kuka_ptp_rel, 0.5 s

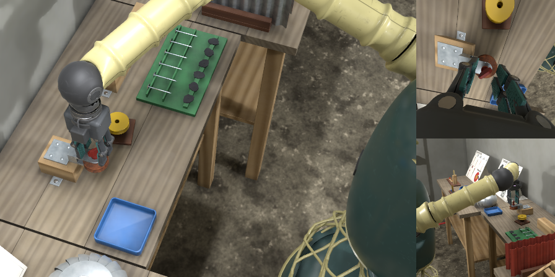R joints 111 2 75 79 114 81 -23, 743 234 110, 0 0 -100, -100 -9 0, 40. Torso joints 455. Camera 239 833 1277, 21 -52 -83, -91 -42 4

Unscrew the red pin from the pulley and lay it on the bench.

PTP_REL {A1 4.95, A2 -1.69, A3 -7.05, A4 0.11, A5 6.97, A6 -5.03, A7 54.80}
